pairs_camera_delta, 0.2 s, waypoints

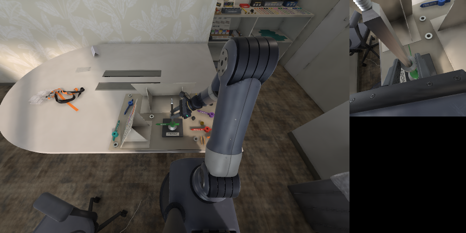R -14 -13 718, -76 36 54, 1 -83 56, 32. Base. Head 0 56. Camera 778, 0 -56 -83

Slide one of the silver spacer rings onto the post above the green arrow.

position x=+1 y=+3 z=+5 grip=-32 | base forward=+0 left=+0 turn_left=+0.0
